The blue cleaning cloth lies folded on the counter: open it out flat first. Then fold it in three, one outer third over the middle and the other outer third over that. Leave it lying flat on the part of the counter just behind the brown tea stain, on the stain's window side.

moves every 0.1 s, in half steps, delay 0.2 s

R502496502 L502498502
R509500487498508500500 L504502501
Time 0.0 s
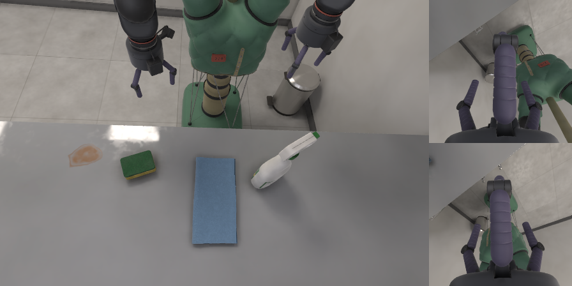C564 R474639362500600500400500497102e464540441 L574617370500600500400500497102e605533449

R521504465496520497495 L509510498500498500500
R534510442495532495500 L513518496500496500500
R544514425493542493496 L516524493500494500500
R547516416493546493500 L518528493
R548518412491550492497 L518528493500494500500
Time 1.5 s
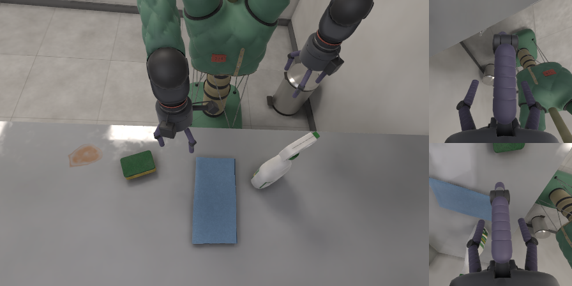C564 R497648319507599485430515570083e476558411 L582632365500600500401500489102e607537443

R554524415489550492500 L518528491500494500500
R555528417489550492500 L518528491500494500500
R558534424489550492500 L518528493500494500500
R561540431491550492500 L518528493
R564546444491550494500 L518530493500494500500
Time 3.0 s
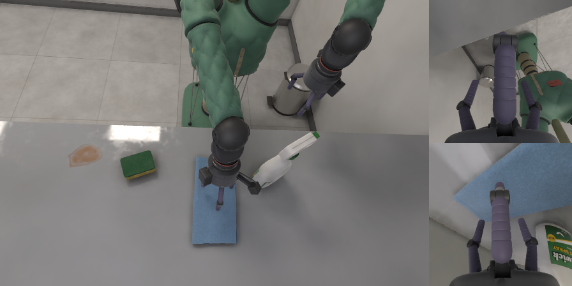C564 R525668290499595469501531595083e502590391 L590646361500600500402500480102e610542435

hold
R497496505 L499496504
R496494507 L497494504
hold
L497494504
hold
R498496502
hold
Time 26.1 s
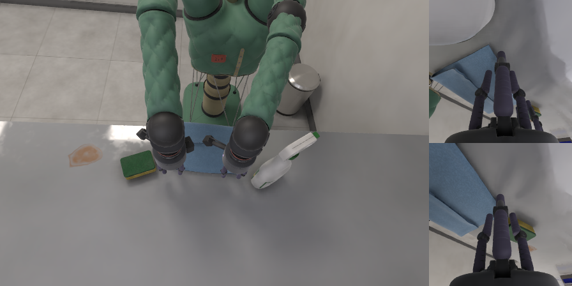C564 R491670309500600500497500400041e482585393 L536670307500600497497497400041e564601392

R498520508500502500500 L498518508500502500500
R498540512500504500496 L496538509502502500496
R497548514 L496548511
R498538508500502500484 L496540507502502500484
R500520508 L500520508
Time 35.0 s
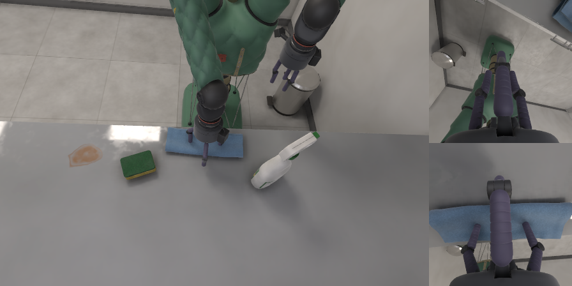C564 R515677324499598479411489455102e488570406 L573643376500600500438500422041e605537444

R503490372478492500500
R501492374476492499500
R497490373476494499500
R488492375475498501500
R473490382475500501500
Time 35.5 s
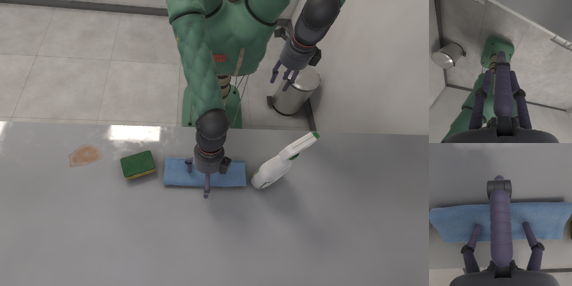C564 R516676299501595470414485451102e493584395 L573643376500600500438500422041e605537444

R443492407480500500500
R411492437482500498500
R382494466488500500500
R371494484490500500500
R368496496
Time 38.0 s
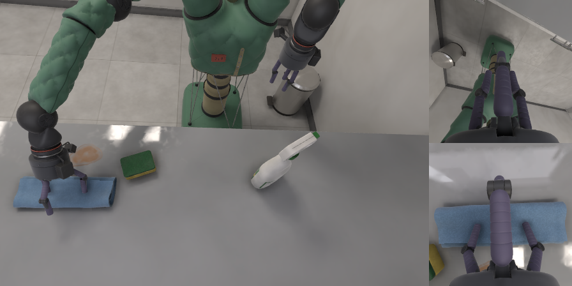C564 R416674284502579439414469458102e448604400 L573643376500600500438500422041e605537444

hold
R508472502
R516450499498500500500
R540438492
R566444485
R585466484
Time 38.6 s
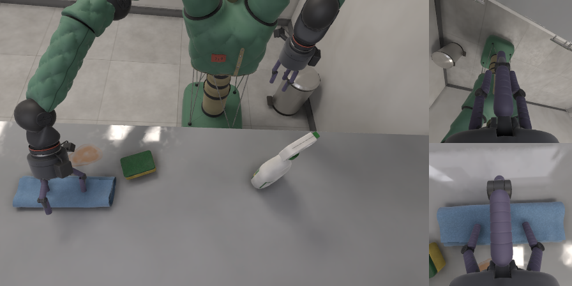C564 R416671284502579439414470458102e448602400 L573643375500600500438500422041e605537444

R587486485
R566506489
R541518490
R520526490
R509528487
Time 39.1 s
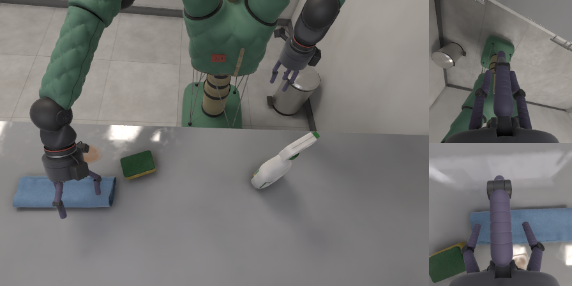C564 R430666280502579438414469458102e453594399 L573643375500600500438500422041e605537444

R503526486
R502522488
R501514494
R502500498
R501472504
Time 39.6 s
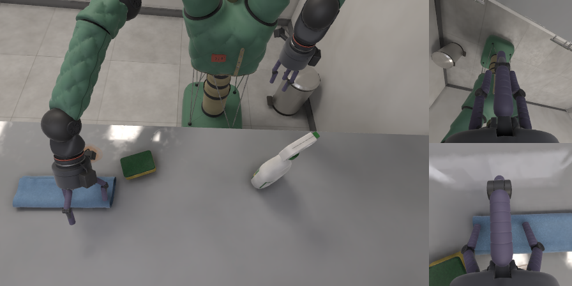C564 R432672277502579439414470458102e455601397 L573643375500600500438500422041e605537444

R503450507
R503450507
hold
hold
R502494502
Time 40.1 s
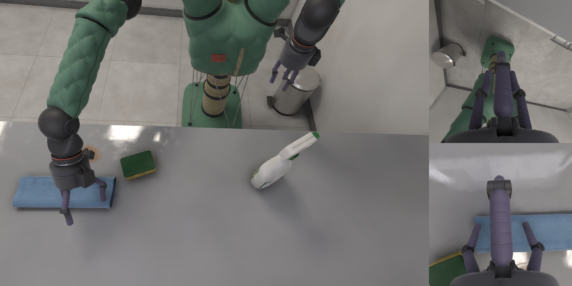C564 R432667277502579438414469458102e456599397 L573643375500600500438500422041e605537444

hold
hold
R502466521508500502500
R502436541516500501500
R501410567524500501500
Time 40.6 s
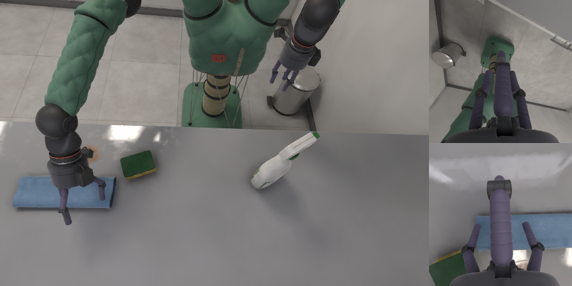C564 R432666277502579438414469458102e456598397 L573643375500600500438500422041e605537444

R500406590529500500500
R500416610533500500500
R500428622533500500500
R500438633535500501500
R501446639535500501500
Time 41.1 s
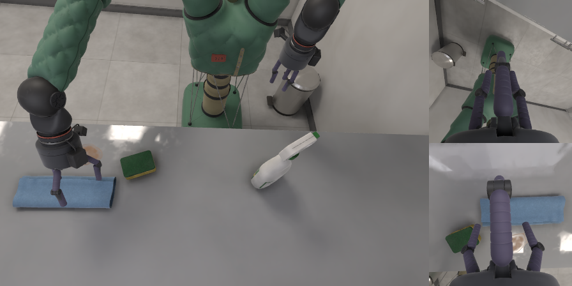C564 R432652289501587450414475454102e455583403 L573643376500600500438500422041e605537444

R500450641535500501500
R501454639535500501500
R500460624533500500500
R500466602527500499500
R501476567518500500500
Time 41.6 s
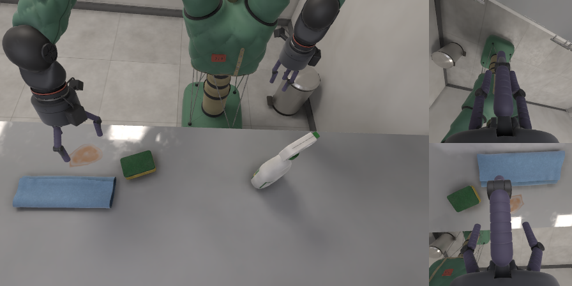C564 R431642316500596470415485450102e453564417 L573643376500600500438500422041e605537444

R503486537
R503494517
hold
hold
hold
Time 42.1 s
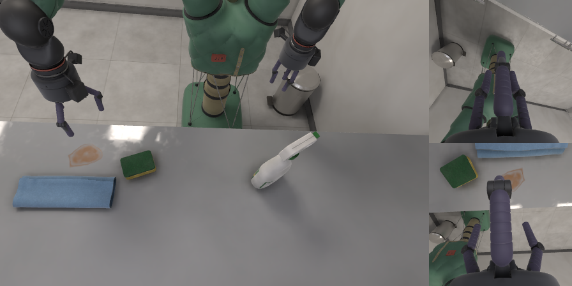C564 R431638329500598482415491449102e453558423 L573643375500600500438500422041e605537444

hold
hold
R504496503
hold
hold
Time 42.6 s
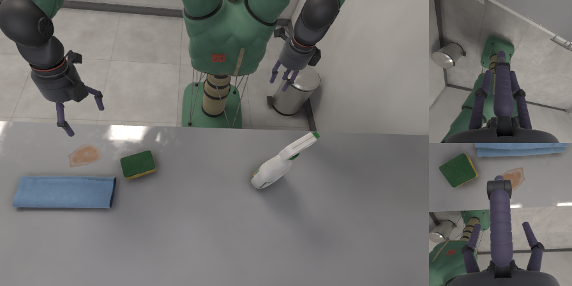C564 R431638329500598482415491449102e453558423 L573643375500600500438500422041e605537444

hold
hold
hold
hold
hold
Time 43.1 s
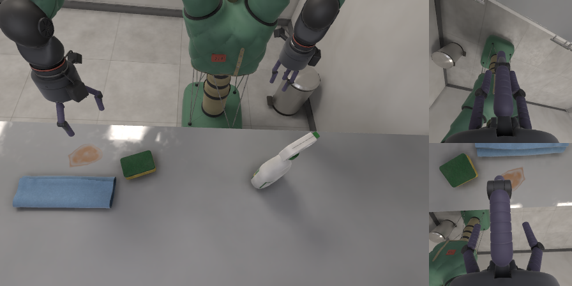C564 R431638329500598483415491449102e453558423 L573643375500600500438500422041e605537444

done
